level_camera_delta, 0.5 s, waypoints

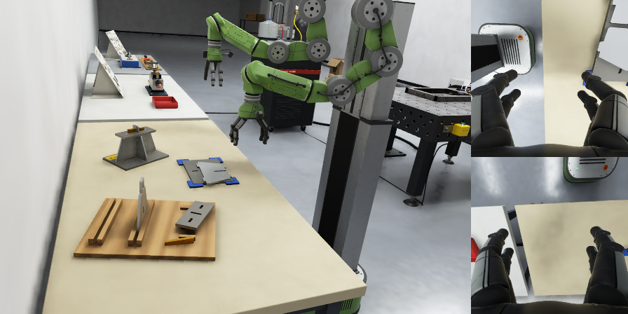R -84 303 1718, 0 100 0, 31 0 -95, 126, tips 18 -74 147, 18 74 147, -18 74 147, -18 -74 147. L 85 447 1312, 1 100 1, -95 1 -31, 102, tips 18 59 147, 18 -59 147, -18 -59 147, -18 59 147. Base. Camera 539, 3 37 93, 100 -8 0

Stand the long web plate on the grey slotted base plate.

R500500500 L381536358499504501502t500501500i500499500m500499500r500501499 B500500500
